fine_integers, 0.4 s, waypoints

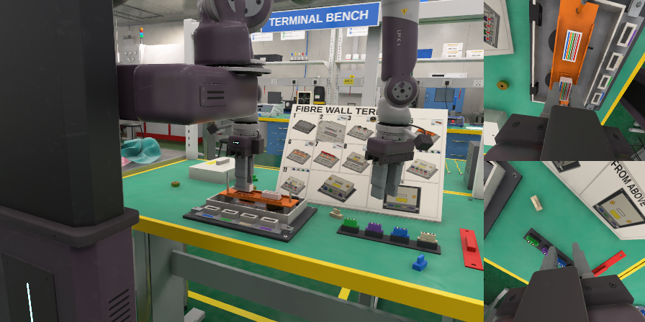R 337 -429 90, 6 3 -100, 80 -59 3, 32. L 294 -99 75, -1 0 -100, -100 1 1, 21. Base. Camera -455 -476 308, 87 45 -21, 46 -89 2
33672,-42878,8961,-28023,-14151,-1007,3187,29399,-9861,7464,22137,-22262,-116,2087,0,0,0

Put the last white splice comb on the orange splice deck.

33922,-45078,9419,-28053,-14084,-13,3187,29403,-9852,7465,22135,-22261,-109,33,7,1,-5
